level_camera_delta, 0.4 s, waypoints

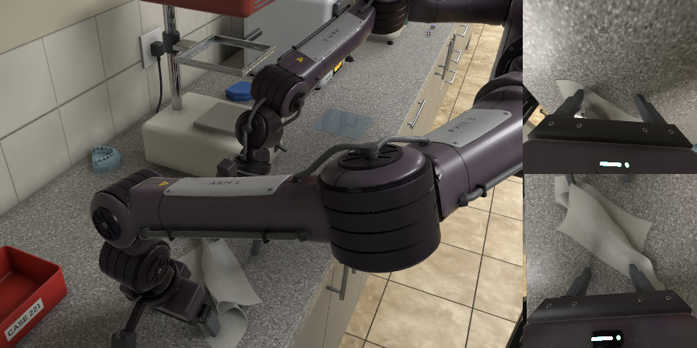R -36 630 694, -19 90 -38, -90 -1 43, 70. L -109 632 523, 18 92 34, -90 1 43, 95. Camera 647, 1 57 82, 100 -2 0

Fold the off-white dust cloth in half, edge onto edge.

R501477492499501499491 L495476501499501502491
